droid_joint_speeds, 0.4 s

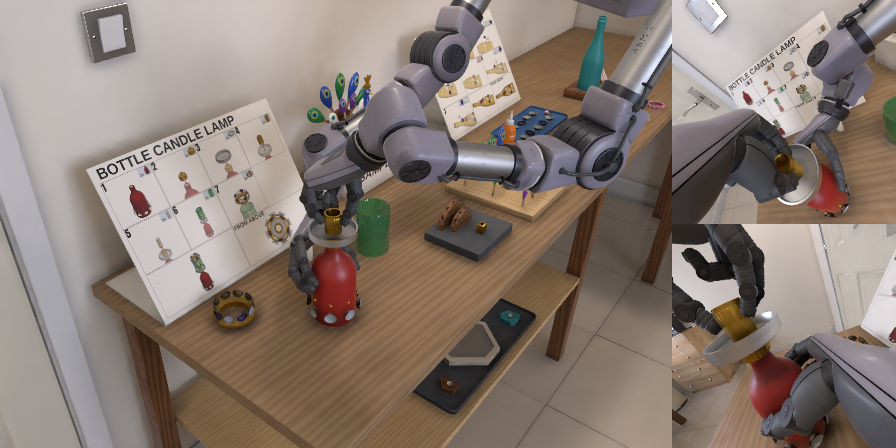R joints 33 -13 35 65 -48 -26, 561 91 90, -22 84 -50, 97 25 0, 73, tips 15 4 125, 25 92 126, 5 93 125, -15 90 122, -37 88 109. L joints 22 2 83 -153 79 135, 560 94 208, 1 0 -100, -70 71 0, 22, tips 15 -28 124, 22 -65 125, 5 -65 125, -11 -40 61, -27 -38 55. Torso joints 548. Base. Camera 851 900 742, -29 -79 -54, -94 35 -1

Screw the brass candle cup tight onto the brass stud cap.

[-0.01, 0.00, 0.01, -0.01, 0.00, 0.01, 0.39, 0.000, 0.000, 0.000, 0.000, 0.000, 0.000, 0.000, 0.000, 0.000, 0.000, 0.000, 0.000, 0.000, 0.000, 0.000, 0.52, 0.04, -0.92, 0.43, 0.61, -1.62, 0.93, -0.001, -0.003, -0.002, 0.000, 0.000, 0.000, 0.000, 0.000, 0.000, 0.000, -0.003, -0.010, 0.000, -0.003, -0.006, 0.000, 0.000, 0.000, 0.000]
